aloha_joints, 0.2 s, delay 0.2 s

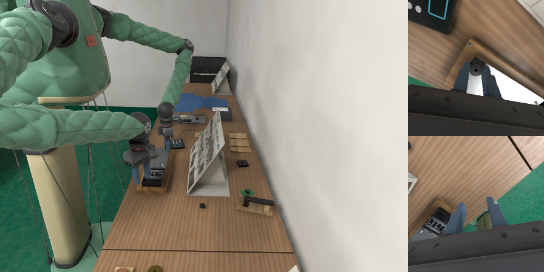R joints 40 79 -82 138 -128 71 -82, 396 -359 184, 0 0 -100, -54 -84 0, 40. L joints 73 39 -128 125 -134 62 -57, 424 131 62, 0 0 -100, 36 -93 0, 23. Torso joints 933. Base. Camera 603 -1183 745, 2 91 -42, 100 0 3
[1.268, 0.673, -2.231, 2.179, -2.336, 1.088, -0.987, 0.21, 0.704, 1.376, -1.428, 2.409, -2.241, 1.240, -1.429, 0.36, 0.933, 0.000, 0.000, 0.000]

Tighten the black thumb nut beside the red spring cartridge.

[1.254, 0.681, -2.214, 2.180, -2.337, 1.101, -1.257, 0.35, 0.704, 1.376, -1.428, 2.410, -2.242, 1.242, -1.428, 0.36, 0.932, 0.000, 0.000, 0.000]
